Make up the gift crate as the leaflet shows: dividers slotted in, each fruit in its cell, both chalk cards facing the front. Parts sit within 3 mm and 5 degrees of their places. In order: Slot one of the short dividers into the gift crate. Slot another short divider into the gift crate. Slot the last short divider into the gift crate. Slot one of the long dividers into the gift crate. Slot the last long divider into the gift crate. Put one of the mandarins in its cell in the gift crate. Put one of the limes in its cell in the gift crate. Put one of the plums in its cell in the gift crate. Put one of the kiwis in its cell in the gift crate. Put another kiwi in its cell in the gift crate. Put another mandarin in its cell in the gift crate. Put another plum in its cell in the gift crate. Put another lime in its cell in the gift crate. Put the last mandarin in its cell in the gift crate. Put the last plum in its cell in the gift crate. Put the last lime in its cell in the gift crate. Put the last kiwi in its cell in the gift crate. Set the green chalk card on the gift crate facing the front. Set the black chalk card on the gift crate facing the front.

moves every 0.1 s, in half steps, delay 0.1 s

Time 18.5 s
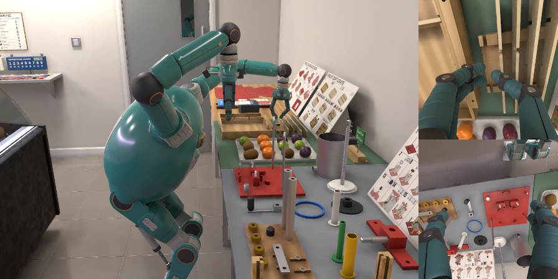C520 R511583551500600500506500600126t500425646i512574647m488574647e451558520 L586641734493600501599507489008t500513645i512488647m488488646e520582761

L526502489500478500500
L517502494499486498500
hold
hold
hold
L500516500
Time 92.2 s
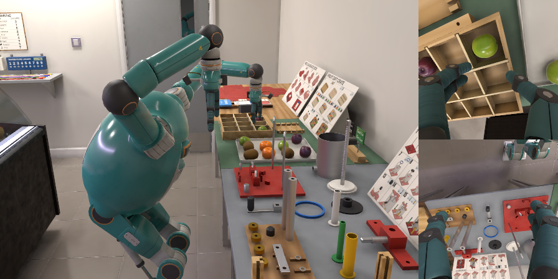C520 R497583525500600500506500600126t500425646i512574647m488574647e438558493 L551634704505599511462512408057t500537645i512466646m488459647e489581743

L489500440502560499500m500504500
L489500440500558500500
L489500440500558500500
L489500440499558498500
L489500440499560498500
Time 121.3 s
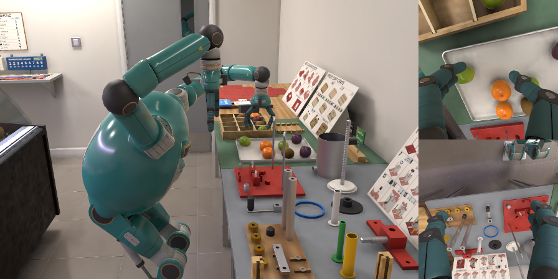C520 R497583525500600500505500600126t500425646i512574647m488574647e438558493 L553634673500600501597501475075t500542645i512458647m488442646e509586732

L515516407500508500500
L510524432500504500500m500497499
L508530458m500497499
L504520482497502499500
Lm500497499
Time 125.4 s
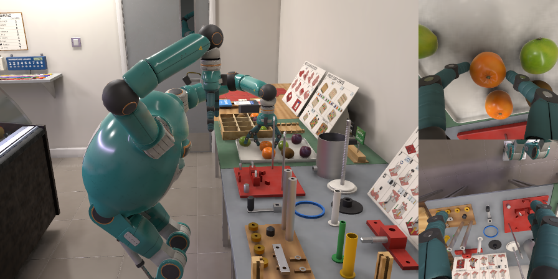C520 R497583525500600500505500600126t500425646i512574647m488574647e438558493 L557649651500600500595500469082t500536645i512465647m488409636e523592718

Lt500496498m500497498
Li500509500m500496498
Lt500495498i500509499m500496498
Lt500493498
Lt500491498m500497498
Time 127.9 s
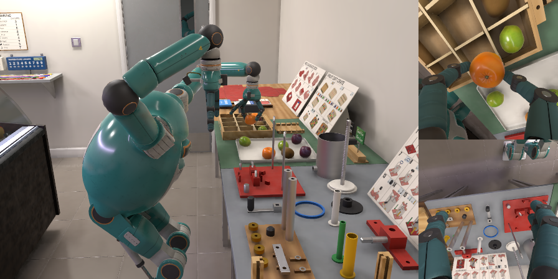C520 R497583525500600500505500600126t500425646i512574647m488574647e438558493 L544633704498600501587502451081t500531644i512466649m488399630e485584746

L479508585503508501500
L485516562503506501500
L490522537
L496516518500502500500
hold
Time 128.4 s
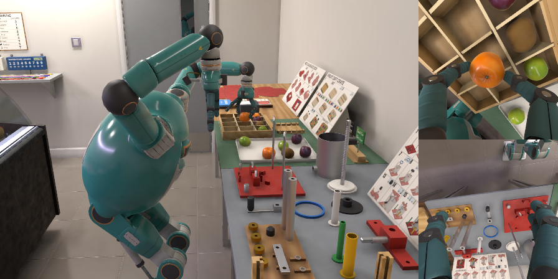C520 R497583525500600500505500600126t500425646i512574647m488574647e438558493 L539637725497600502584503445081t500531644i512466649m488399630e471583750

hold
hold
L502518499
L504536498500498500500
L504544498
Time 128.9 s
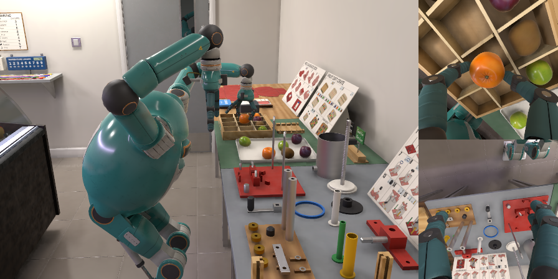C520 R497583525500600500505500600126t500425646i512574647m488574647e438558493 L540640725497600502583503445081t500531644i512466649m488399630e471583750

L502540499
L499532498
L499520498
L500510500
hold
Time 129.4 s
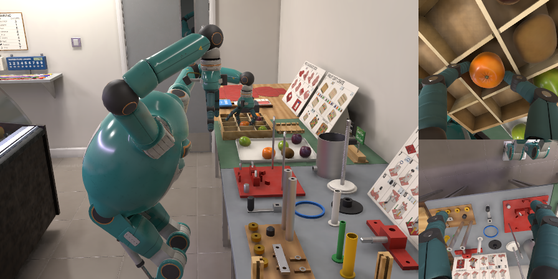C520 R497583525500600500505500600126t500425646i512574647m488574647e438558493 L540648724497600502584503446081t500531644i512466649m488399630e472584750

hold
Lt500504500i500495500m500498498
Lt500507500i500492500
Lt500510500i500490500
L500500500t500511500i500491499
Lt500512501i500491500
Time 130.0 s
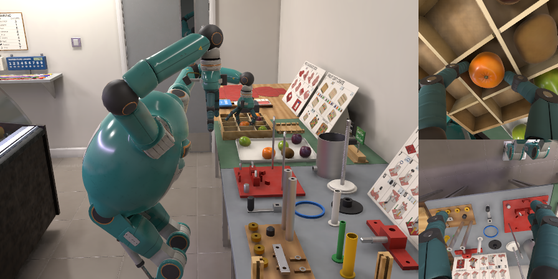C520 R497583525500600500505500600126t500425646i512574647m488574647e438558493 L540648724497600502584503445085t500533643i512463649m488397628e472584750

Lt500513501i500490500
Lt500511502
Lt500509501
Lt500506501
Lt500504501
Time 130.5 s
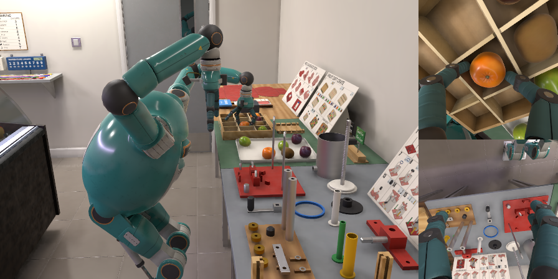C520 R497583525500600500505500600126t500425646i512574647m488574647e438558493 L539648725498600502583503445087t500534643i512463649m488397628e471584750

Lt500502500
Lt500501500
Lt500500499i500492500
L500500500i500494500
L501496502i500496500
L499484503t500502500i500498501
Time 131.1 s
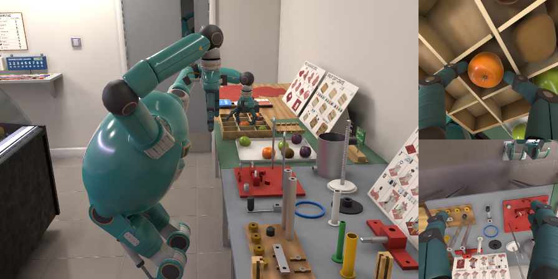C520 R497583525500600500506500600126t500425646i512574647m488574647e438558493 L540648724498600502583503445086t500532642i512461649m488397628e472584750

L498470501i500501501
L500452500t500502501i500504500
L504442495t500502502i500502499
L521450480t500502502i500499498
L542468463i500498498
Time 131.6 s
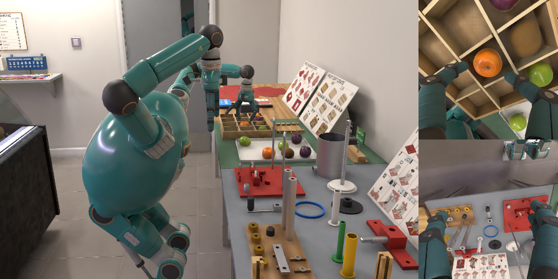C520 R497583525500600500505500600126t500425646i512574647m488574647e438558493 L540638724498600501584503446088t500535643i512461650m488397628e472583749

L560484446i500499498
L571496437i500501498e591510471
L575502432i500501499e591502462
L575500432502500499500e588504457
L575502432
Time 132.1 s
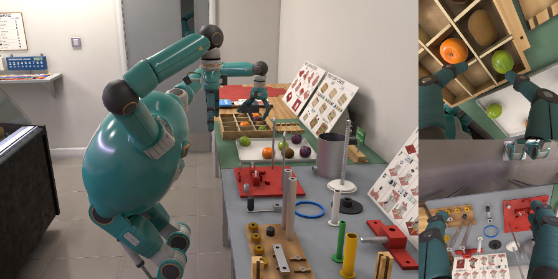C520 R497583525500600500506500600126t500425646i512574647m488574647e438558493 L556634709497600501584503446090t500536644i512461647m488397628e493585743

L575504432
L575502432
L575500432
L575500432501498497500
L575502432
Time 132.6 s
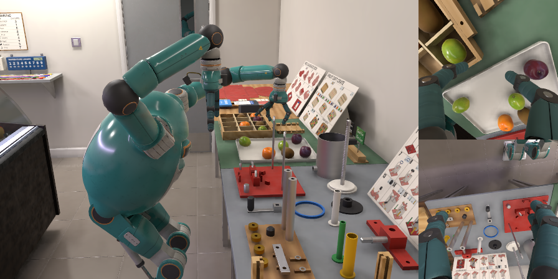C520 R497583525500600500505500600126t500425646i512574647m488574647e438558493 L577634690497600502584504446090t500536644i512461647m488397628e515588726

L570510435
L563520443
L546526458
L530528475
L513518491
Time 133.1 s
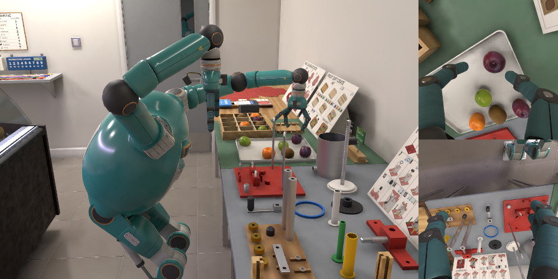C520 R497583525500600500505500600126t500425646i512574647m488574647e438558493 L595638673497600502584504446090t500536644i512461647m488397628e531592704

L504506498
hold
hold
L497522499
L496542497
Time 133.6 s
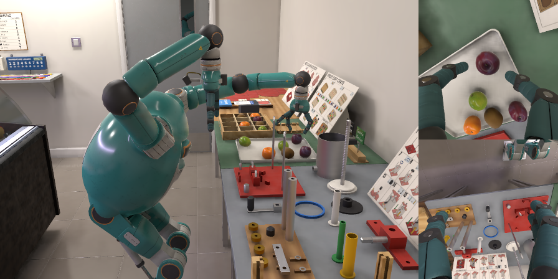C520 R497583525500600500505500600126t500425646i512574647m488574647e438558493 L596640672498600502584503446090t500536644i512461647m488397628e531593704

L497546499
L500536500
L500520500
hold
hold
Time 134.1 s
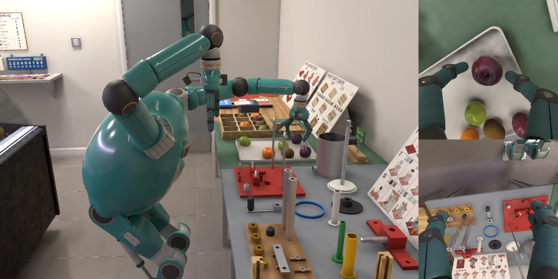C520 R497583525500600500505500600126t500425646i512574647m488574647e438558493 L596649672498600502584503446090t500536644i512461647m488397628e531597705

L500500500
Lt500493500i500510500
Li500507501
Li500507501
Li500507501
Lt500498499i500507501
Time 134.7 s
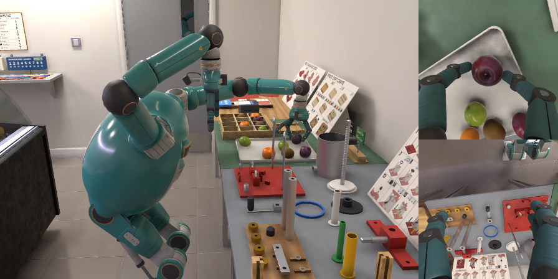C520 R497583525500600500505500600126t500425646i512574647m488574647e438558493 L596650672498600502584503446081t500530644i512467648m488397628e531597705

Lt500496498i500508500
Li500509500
Lt500495498
Lt500495498
Lt500495499
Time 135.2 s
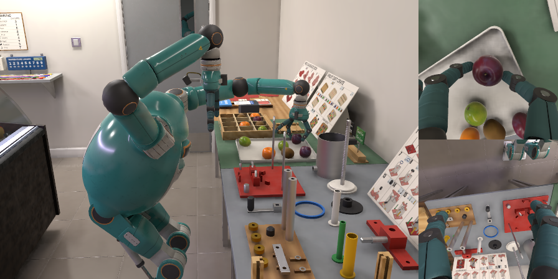C520 R497583525500600500505500600126t500425646i512574647m488574647e438558493 L595649672498600502584503447078t500529643i512470649m488397628e531597705

hold
hold
L500494500
L500482500
L500460500
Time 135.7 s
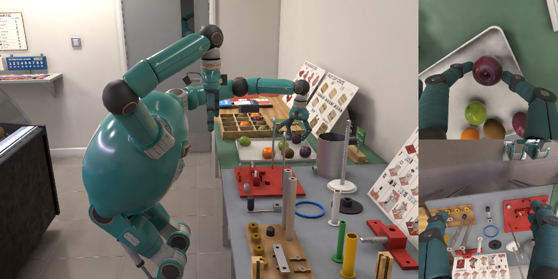C520 R497583525500600500505500600126t500425646i512574647m488574647e438558493 L595649672497600502584503446078t500528643i512470649m488397628e531597705

L498440501
L483430511e486460512
L464432521
L440458536501500502500
L422486545
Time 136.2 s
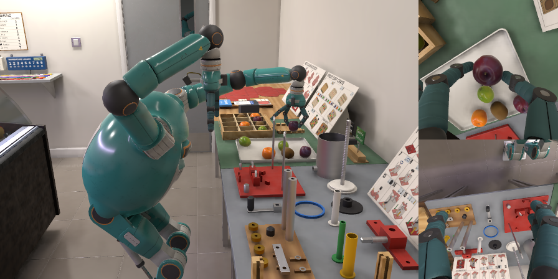C520 R497583525500600500506500600126t500425646i512574647m488574647e438559493 L588632677498600502584503446078t500528643i512470649m488397628e526588712

L411502550499500503500
L409502551
L409502551500500504500
L411502550
L412504552
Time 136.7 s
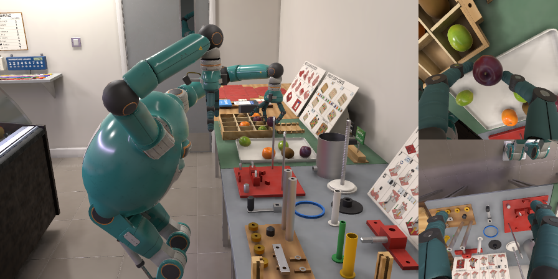C520 R497583525500600500506500600126t500425646i512574647m488574647e438559493 L566632690497600503584504446078t500528643i512470649m488397628e511587730

L412502552501502502500
L415504548
L423506542500500504500
L444516531
L467524519
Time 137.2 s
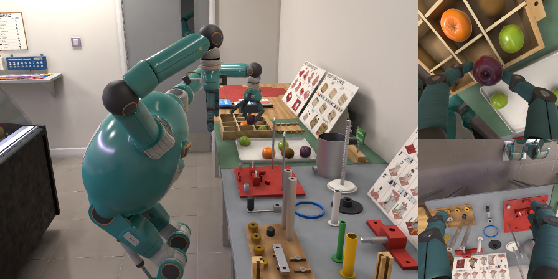C520 R497583525500600500505500600126t500425646i512574647m488574647e438559493 L543635703496600503584506446078t500528643i512470649m488397628e486585746

L485518510
hold
hold
hold
L500518500
L498538501500502500500
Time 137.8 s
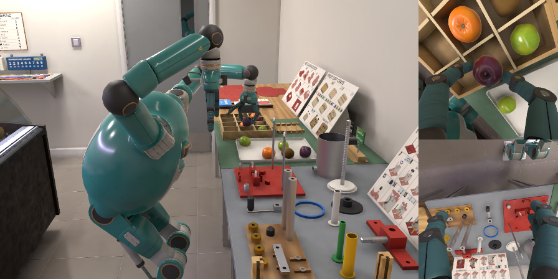C520 R497583525500600500505500600126t500425646i512574647m488574647e438559493 L541637705495600503584506446078t500528643i512470649m488397628e484585747

L498544501
L500540500
L499532498
L500522500
hold
